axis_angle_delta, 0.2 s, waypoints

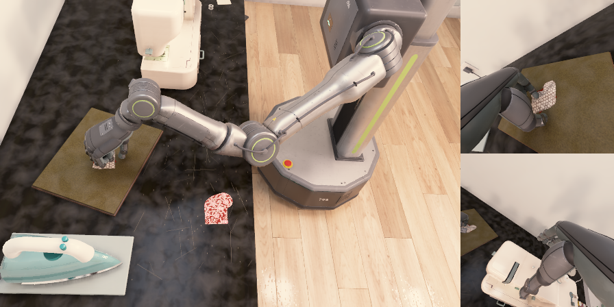R 695 140 438, 0 0 -100, 100 0 0, 114, tips 18 -13 147, 25 124 148, 5 125 149, -15 125 145, -33 123 122. L 829 512 31, 0 1 -100, -95 -31 0, 25, tips 18 -26 148, 18 -87 149, 7 -52 88, -12 -48 78, -25 -46 71. Camera 575 1075 874, -8 -57 -82, -100 0 9

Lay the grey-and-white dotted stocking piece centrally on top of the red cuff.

right position: 0.0 0.0 0.0; rotation: 0.67 -0.75 0.04 0.1
left position: 0.0 0.0 2.0; gripper: 2.5; thumb: 0.0 0.0 0.0; index: 0.0 0.1 0.0; middle: 0.0 0.0 0.1; ring: 0.0 0.0 0.0; little: 0.0 0.0 0.0
